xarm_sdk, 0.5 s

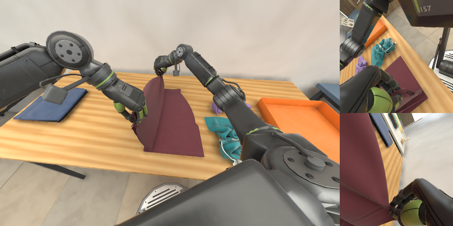R 714 -216 143, 46 -5 -89, 46 87 19, 0, tips 18 44 124, 21 58 127, 4 52 125, -12 47 122, -27 49 109. L 349 -1 225, 7 12 -99, 47 87 14, 0, tips 18 -47 120, 21 -61 126, 3 -57 125, -12 -52 122, -27 -54 110. Base. Head -22 50. Camera 95 -30 529, 59 -24 -77, -38 -93 0
right.set_servo_cartesian([713.6, -215.8, 142.9, 168.1, 24.8, 146.8])
right.set_gripper_position(0)
right.move_thumb(17.6, 44.3, 123.5)
right.move_index(21.5, 57.7, 127.1)
right.move_middle(3.7, 52.2, 125.3)
right.move_ring(-12.1, 46.7, 121.7)
right.move_little(-27.1, 48.7, 109.1)
left.set_servo_cartesian([349.4, -0.7, 224.8, 172.0, 0.4, 151.9])
left.set_gripper_position(0)
left.move_thumb(17.9, -46.7, 120.5)
left.move_index(20.5, -60.7, 126.0)
left.move_middle(3.0, -56.7, 124.7)
left.move_ring(-12.5, -52.3, 121.9)
left.move_little(-27.1, -53.8, 109.5)
base.move(0.0, 0.0, 0.0)
head.move(-22.1, 50.0)

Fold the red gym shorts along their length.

right.set_servo_cartesian([708.5, -225.4, 133.0, 166.2, 24.8, 146.0])
right.move_thumb(16.5, 57.1, 118.5)
right.move_index(20.1, 44.2, 122.6)
right.move_middle(3.9, 48.9, 123.8)
right.move_ring(-12.1, 46.6, 121.7)
right.move_little(-27.0, 48.7, 109.1)
left.set_servo_cartesian([335.2, -28.7, 202.3, 170.2, 0.5, 151.9])
left.move_thumb(19.4, -67.1, 109.3)
left.move_index(19.5, -40.4, 117.7)
left.move_middle(4.0, -48.9, 120.8)
left.move_ring(-12.4, -51.8, 121.7)
left.move_little(-27.0, -53.8, 109.5)
base.move(0.0, -0.1, 0.0)
